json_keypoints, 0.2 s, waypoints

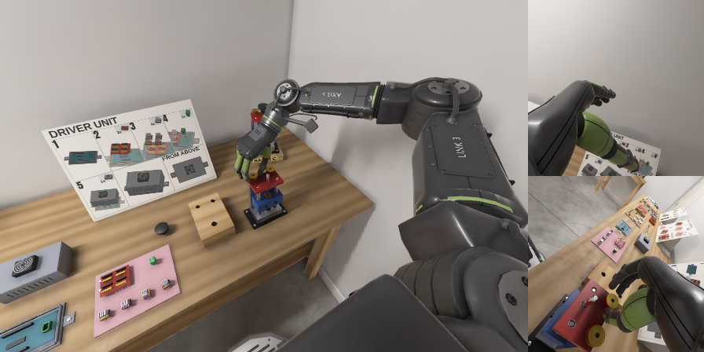R 465 -209 181, -1 12 -99, -15 98 12, 30, tips 15 24 124, 24 69 125, 6 69 125, -10 41 64, -22 39 58. L 399 192 608, 65 -64 -41, -76 -54 -37, 96, tips 15 12 123, 21 -106 124, 4 -106 125, -13 -107 122, -28 -104 102. Base. Head -29 45. Camera 94 -40 582, 62 -34 -71, -48 -88 0
{"right": {"points": [466.8, -223.4, 299.7, 468.8, -233.7, 177.6, 461.4, -184.8, 183.5], "thumb": [14.9, 24.4, 124.3], "index": [23.8, 69.3, 124.9], "middle": [5.9, 69.1, 125.5], "ring": [-10.0, 41.1, 63.9], "little": [-21.8, 39.3, 58.1]}, "left": {"points": [320.6, 268.2, 657.5, 354.7, 160.7, 586.4, 442.7, 223.0, 629.2], "thumb": [15.0, 12.0, 123.1], "index": [21.1, -105.7, 124.2], "middle": [4.0, -106.2, 125.3], "ring": [-12.6, -106.9, 121.5], "little": [-28.2, -104.4, 102.2]}, "base": [0.0, 0.0, 0.000], "head": [-0.500, 0.787]}

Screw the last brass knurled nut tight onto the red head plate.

{"right": {"points": [473.5, -220.0, 297.9, 479.1, -228.6, 175.8, 450.9, -188.0, 181.8], "thumb": [14.9, 24.2, 124.6], "index": [24.1, 69.7, 124.9], "middle": [5.9, 69.6, 124.8], "ring": [-10.0, 41.0, 64.9], "little": [-21.5, 39.3, 58.8]}, "left": {"points": [320.7, 268.9, 657.2, 354.8, 161.4, 586.3, 442.8, 223.6, 629.1]}, "base": [0.1, -0.1, 0.000]}
